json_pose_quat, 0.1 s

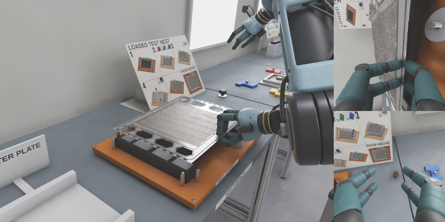R 520 -239 273, 64 7 -76, 10 -99 0, 50, tips 19 -33 131, 19 33 131, -19 33 131, -19 -33 131. L 239 165 108, 88 23 -42, -41 -9 -91, 0, tips 19 18 133, 19 12 111, -19 13 110, -19 20 131. Base. Camera -183 688 449, 71 -57 -41, -61 -79 4
{"right": {"position": [0.520, -0.239, 0.273], "rotation": [0.017, -0.938, -0.048, -0.343], "gripper": 0.050, "thumb": [0.019, -0.033, 0.131], "index": [0.019, 0.033, 0.131], "middle": [-0.019, 0.033, 0.131], "ring": [-0.019, -0.033, 0.131]}, "left": {"position": [0.239, 0.165, 0.108], "rotation": [0.429, -0.662, 0.522, -0.326], "gripper": 0.000, "thumb": [0.019, 0.018, 0.133], "index": [0.019, 0.012, 0.111], "middle": [-0.019, 0.013, 0.110], "ring": [-0.019, 0.020, 0.131]}, "base": [0.000, 0.000, 0.000]}

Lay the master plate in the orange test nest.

{"right": {"position": [0.520, -0.238, 0.273]}, "left": {"position": [0.239, 0.167, 0.097], "rotation": [0.439, -0.653, 0.519, -0.333], "thumb": [0.019, 0.000, 0.125], "index": [0.019, 0.019, 0.106], "middle": [-0.019, 0.019, 0.105], "ring": [-0.019, 0.009, 0.127]}}
